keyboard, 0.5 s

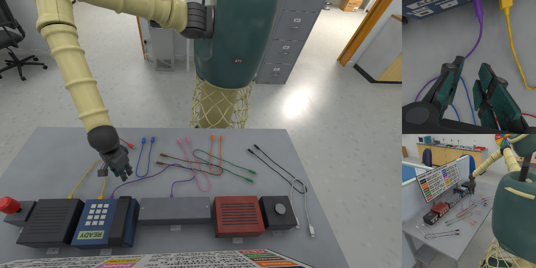R -280 690 355, 0 100 0, -87 0 50, 26. Base. Camera 1593, 5 77 64, 100 -6 0

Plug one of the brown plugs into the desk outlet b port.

> d43 f3 w31 e19
